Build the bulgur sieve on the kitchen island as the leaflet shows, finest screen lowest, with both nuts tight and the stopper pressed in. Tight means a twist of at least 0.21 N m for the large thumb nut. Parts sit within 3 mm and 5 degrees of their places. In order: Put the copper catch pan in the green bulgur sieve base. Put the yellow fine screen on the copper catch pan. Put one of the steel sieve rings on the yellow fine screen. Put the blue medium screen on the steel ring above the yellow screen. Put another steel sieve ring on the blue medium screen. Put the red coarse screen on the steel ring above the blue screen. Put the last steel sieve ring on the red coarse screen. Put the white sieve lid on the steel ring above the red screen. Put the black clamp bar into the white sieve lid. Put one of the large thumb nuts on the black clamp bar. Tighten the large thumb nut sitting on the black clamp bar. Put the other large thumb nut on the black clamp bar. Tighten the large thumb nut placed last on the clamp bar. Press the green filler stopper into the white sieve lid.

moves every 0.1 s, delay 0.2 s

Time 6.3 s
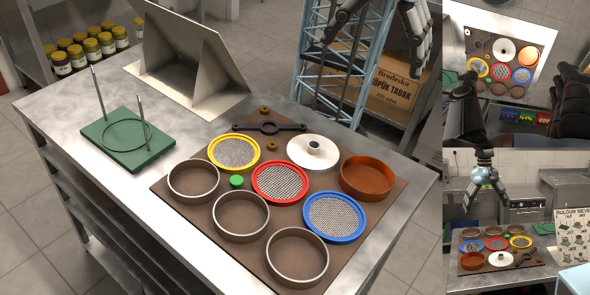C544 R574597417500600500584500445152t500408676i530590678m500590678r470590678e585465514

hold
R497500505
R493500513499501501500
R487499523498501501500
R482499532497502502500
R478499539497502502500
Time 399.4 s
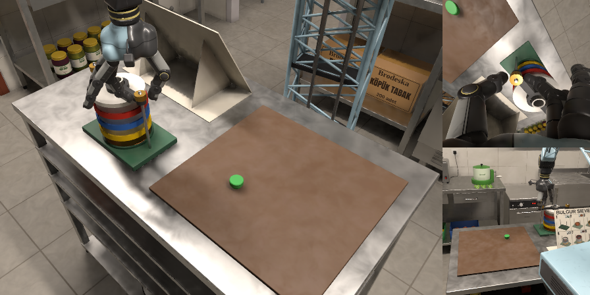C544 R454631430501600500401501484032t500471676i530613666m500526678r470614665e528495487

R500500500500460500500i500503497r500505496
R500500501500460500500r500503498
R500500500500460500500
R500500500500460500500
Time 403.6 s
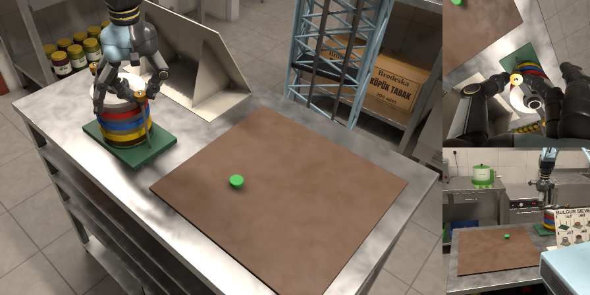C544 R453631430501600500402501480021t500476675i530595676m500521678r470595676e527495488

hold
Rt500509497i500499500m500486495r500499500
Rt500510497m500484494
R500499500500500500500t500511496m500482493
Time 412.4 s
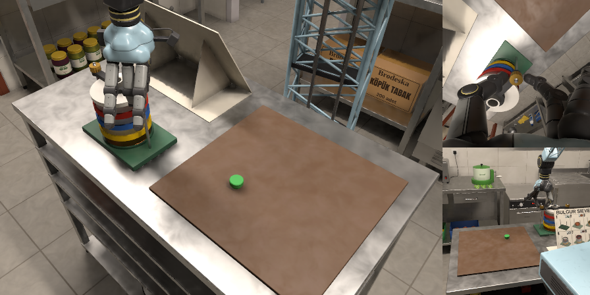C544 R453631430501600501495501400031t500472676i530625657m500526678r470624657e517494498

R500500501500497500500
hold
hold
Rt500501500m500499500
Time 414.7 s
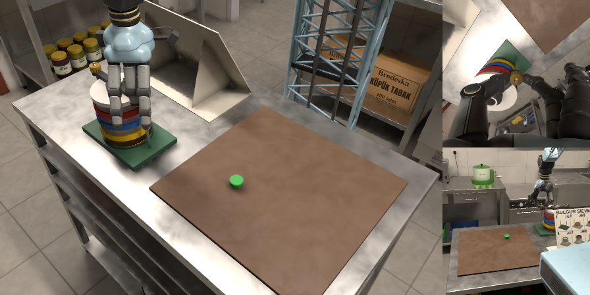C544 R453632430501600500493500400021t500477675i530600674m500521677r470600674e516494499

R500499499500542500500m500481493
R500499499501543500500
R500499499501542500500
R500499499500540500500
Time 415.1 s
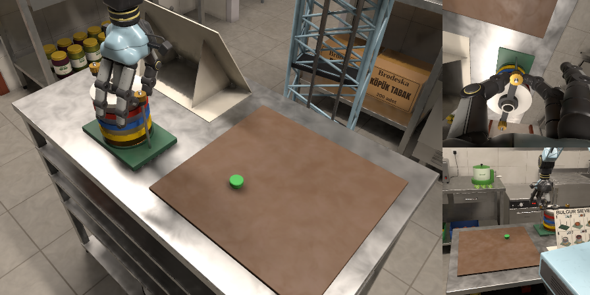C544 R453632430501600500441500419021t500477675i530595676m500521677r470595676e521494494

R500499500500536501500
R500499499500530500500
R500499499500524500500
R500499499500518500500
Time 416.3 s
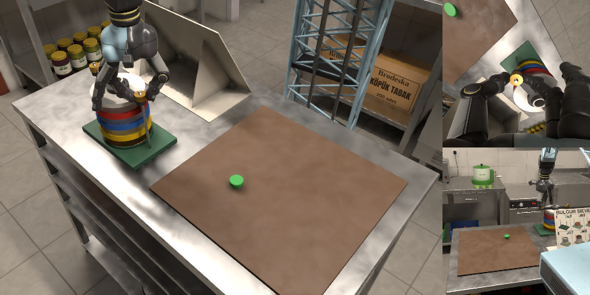C544 R453632430501600500400500491021t500477675i530594677m500521677r470595677e529496486

hold
Rt500499499m500500499
Rm500501500
Rt500497500m500502500
Rm500502500
Rt500498500i500502499r500502499
Ri500516492m500502500r500516491
R500500501500493500500t500499500i500522487r500519489
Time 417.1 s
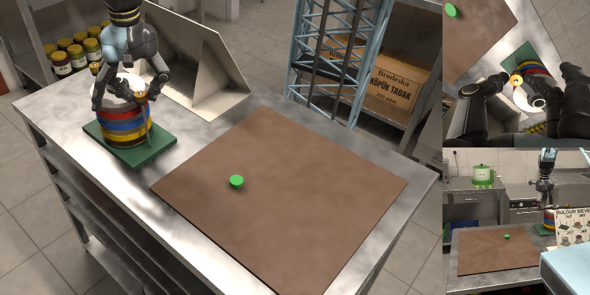C544 R453631429501600500400501491028t500473676i530594677m500524678r470595677e529496486

R500500501500478500500i500521486r500519488
R500500500500466500500i500515489r500515489
R500500500500460500500i500510492r500511491
R500500500500460500500i500506495r500508494
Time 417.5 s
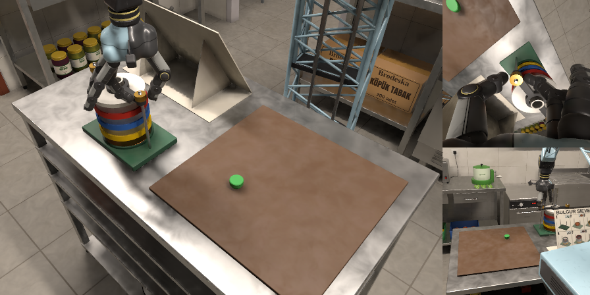C544 R454632430501600500402501479031t500472676i530614666m500526678r470612667e528495487

R500500500500460500500
R500500501500460500500
R500500501500460500500i500501499
R500500501500460500500
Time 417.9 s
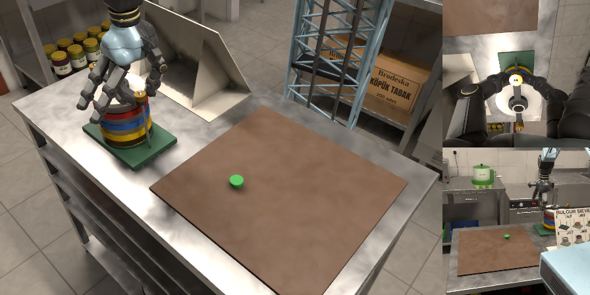C544 R453632429501600500428500430031t500472676i530624658m500526678r470625657e523495492

R500499500500461499500
R500500500500463499500r500500499
R500500500499469500500
R500500500499478500500r500501499
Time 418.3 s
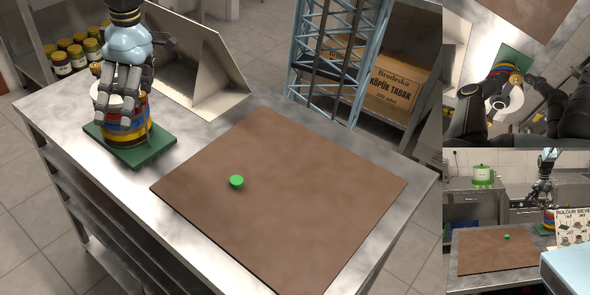C544 R453631430500600501477501403031t500472676i530625657m500526678r470624657e518494497

hold
R500500500500497500500r500503497
Rr500504496
hold
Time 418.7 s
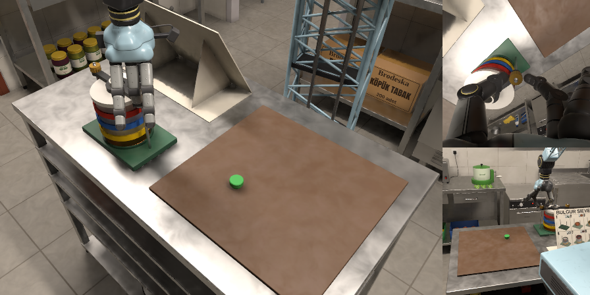C544 R453631430501600500509500400031t500472676i530625657m500526678r470621660e515495500

Rt500501500m500499500r500504496
Rt500504500m500496500
hold
Rt500504500m500496500
Rt500499500m500496500
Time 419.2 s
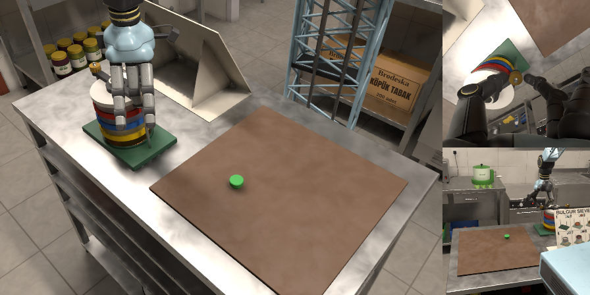C544 R453632430500600500509500400030t500472676i530625657m500525678r470621661e515494500

Rt500503499m500495499r500504496
Rt500512496i500494505m500483493r500501499
Rt500521492i500493506m500472487r500498502
Rt500523491i500493506m500468485r500494504
Rt500521492i500492506m500471487r500493505
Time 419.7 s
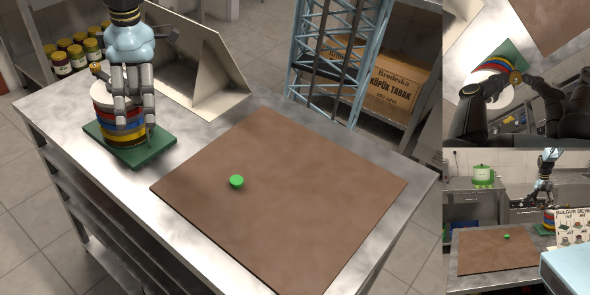C544 R453632430501600500509500400023t500475675i530622659m500521677r470619662e515494500

Rt500516494i500492506m500476490r500493505
Rt500518493i500492506m500473488r500492505
Ri500492505m500474489r500492505
Rt500512496i500492505m500482493r500492505
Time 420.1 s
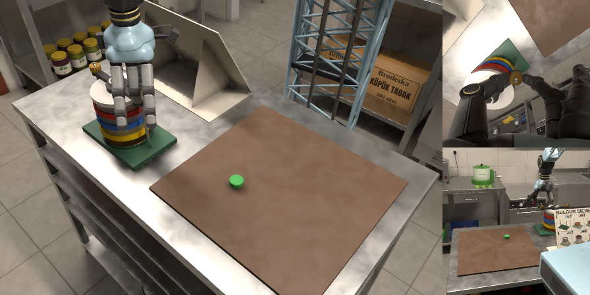C544 R453632430501600500509500400022t500476675i530613667m500521677r470611668e515495500

R500499500500504500500t500509497i500492505m500486495r500492505
R500499500500511500500i500492504r500494503
R500499500500517500500r500497501
R500500500500520500500
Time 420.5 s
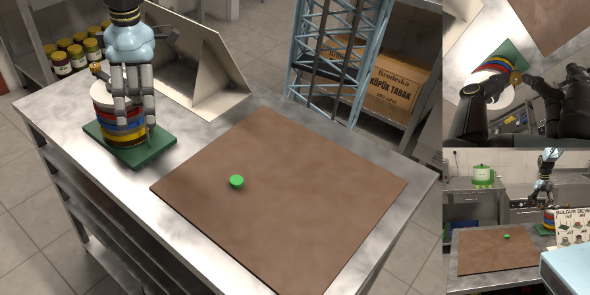C544 R453632430501600500506500400022t500475675i530603673m500521677r470601674e515494500

R500500500500520500500t500511496i500496502m500484494r500498501
R500499500501520500500t500514496i500496502m500481493r500496501
R500499500501520500500t500516495m500477491
R500499500500520500500t500518493m500474489r500497501
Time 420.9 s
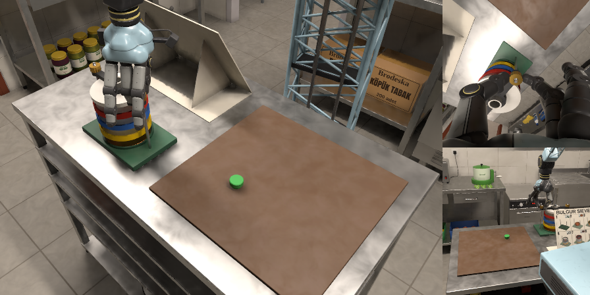C544 R453632430501600500479500402022t500475675i530597675m500521677r470598675e517494498

R500499500500520500500t500520492m500471487
R500499500500520500500t500522491m500468485
R500499500500520500500
R500499500500520500500
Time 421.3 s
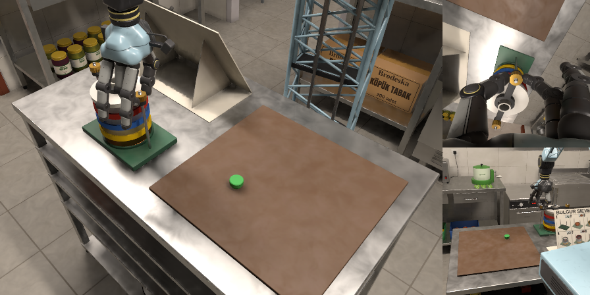C544 R453632430501600500453501412021t500476675i530595676m500521677r470595676e520494495

R500499500500520500500
R500499500500520500500
R501499500500520500500
R501499500500520500500
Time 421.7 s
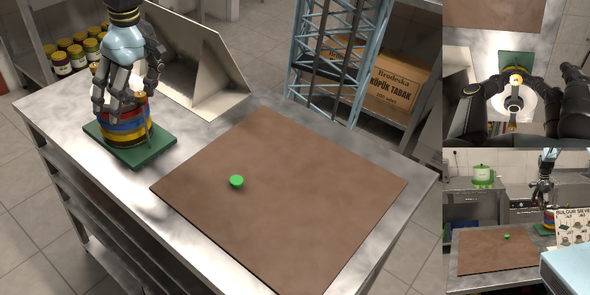C544 R453632430501600500430500428021t500476675i530595676m500520677r470594676e522494493

R501499500501520500500
R501499500501520500500
R501499500500520500500
R501499500500520500500
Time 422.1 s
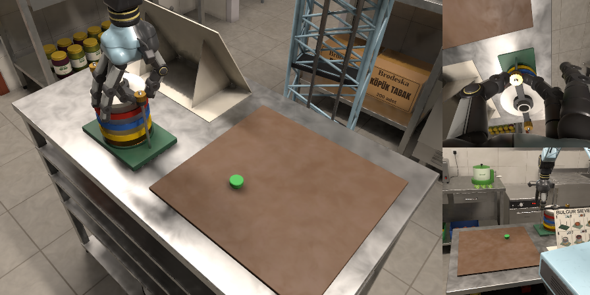C544 R453632430501600500413501451021t500476675i530595676m500521677r470594676e524495491

R500499500500520500500
R501499500500520500500
R501499501500516500500
R501499500500509500500
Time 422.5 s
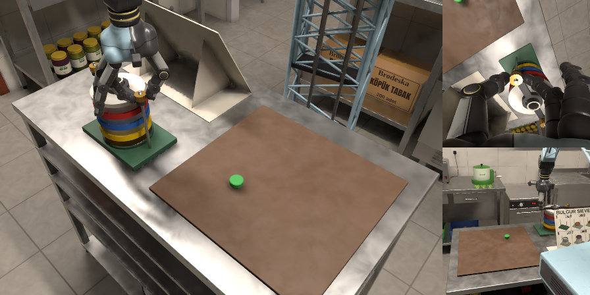C544 R453632430501600500403501477021t500476675i530595676m500521677r470594676e527495488

hold
hold
Rt500517493m500474489
Rt500507498m500490497
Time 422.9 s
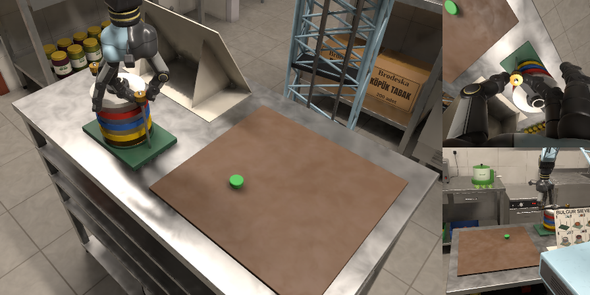C544 R453632430500600500401500488021t500476675i530595676m500521677r470594676e528495487

Rt500499500m500500501
R500499500m500500499
Rt500499500m500500499
Rt500499500m500500499
Rt500498500m500501500
Rt500497500m500501500
Rm500501500
Rt500499500
R500500500500498500500i500512493m500501500r500513494
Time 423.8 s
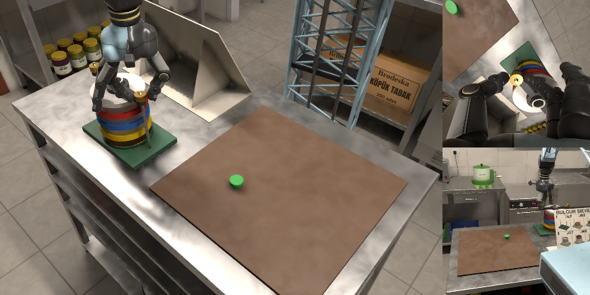C544 R454631430501600500401501488029t500473676i530595676m500524678r470594676e528495487

R500500500500486500500i500517491m500501500r500520489
R500500500500472500500i500517490m500501500r500519488
R500499501500463500500i500516489m500501500r500515490
R500499501500461500500t500499500i500513490r500512491
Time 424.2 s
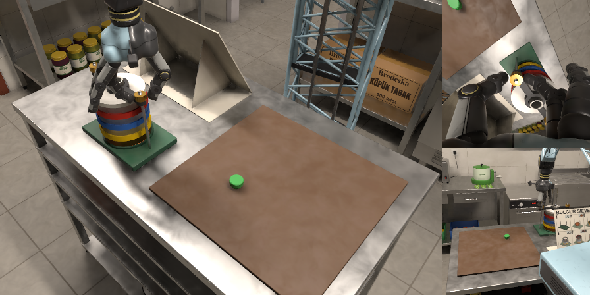C544 R454631430501600500403501476030t500472676i530608670m500525678r470609669e528495487

R500500500500460500500i500510492r500509493
R500501500500461500500i500506495
R499500500500461500500r500502498
R500500500500461500500
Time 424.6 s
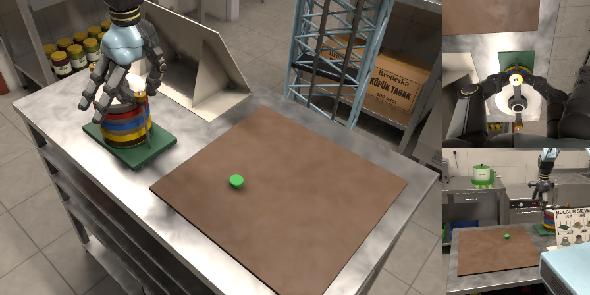C544 R453631430500600500430500429031t500471676i530622659m500526678r470623658e523494492

R500500500500461500500i500501499
R501500501500462499500r500503498
R500500501500467499500
R500499501499473500500r500502498
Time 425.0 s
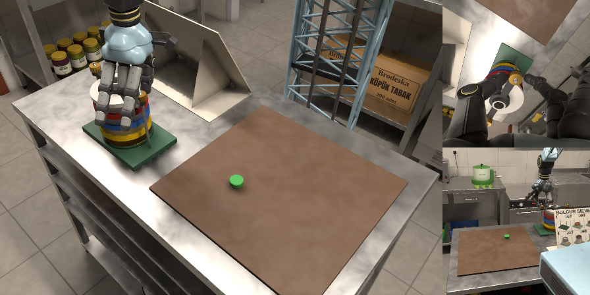C544 R453632430500600500477500403032t500471676i530624657m500526678r470622659e518494497

R500500499499484500500
hold
hold
hold
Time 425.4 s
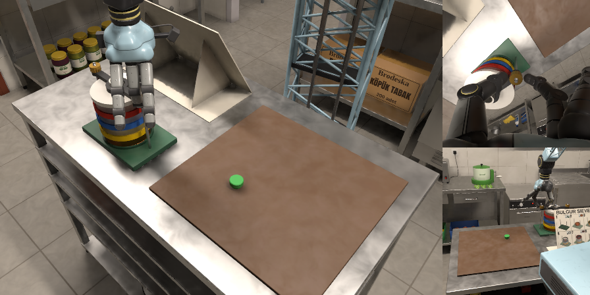C544 R453631430501600500510500400032t500471676i530624657m500526678r470625657e515494501

hold
Rt500503500m500498500
Rt500505500m500496500
Rm500496500
Rt500505500m500496500
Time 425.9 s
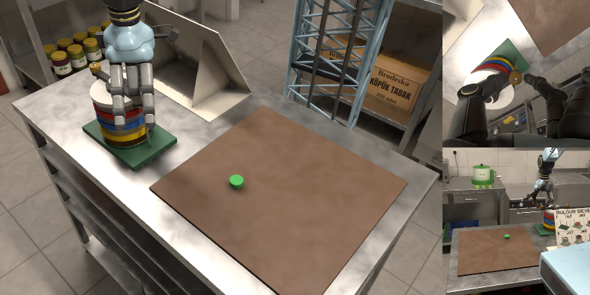C544 R453631430501600500509500400030t500472676i530624657m500525678r470625657e515495501

Rt500499500m500496500
Rt500501500m500499500
Rt500509497i500497502m500489496r500497503
Rt500518493i500493506m500477490r500493506
Rt500524490i500492506m500468484r500493506
Rt500521491i500492506m500471486r500492506
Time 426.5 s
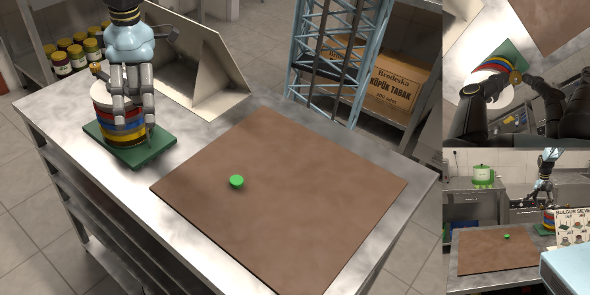C544 R453631430501600500509500400024t500474676i530624658m500521678r470625657e515495501

Rt500515495i500492506m500479492r500492506
Rt500511497i500492505m500485495r500492506
Rt500510497i500492505m500486496r500492505
Ri500492505m500486495r500492505
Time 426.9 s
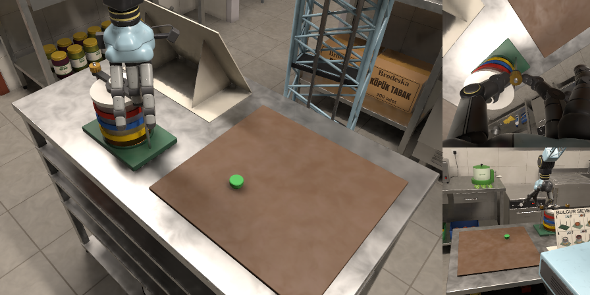C544 R453632430501600500509500400021t500476675i530614665m500520677r470615665e515495501

Ri500492505r500492505
Ri500492504r500492505
R501500500500507500500i500492504r500493504
R501500500500514500500i500493504r500496502
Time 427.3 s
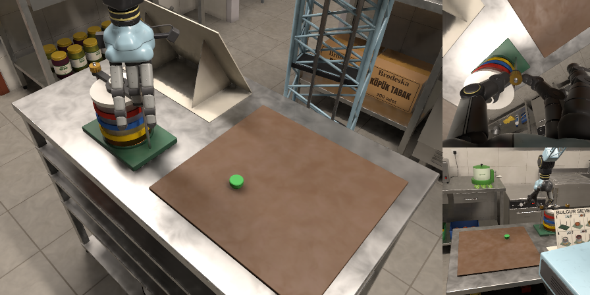C544 R453631430501600500509500400021t500476676i530605671m500520677r470606671e515495501

R501500500501519500500t500512496i500495503m500484494r500498501
R500499500501520500500t500514495m500481492r500498501
R500499500500520500500t500516494m500477491
R500499500500520500500t500519493m500474489
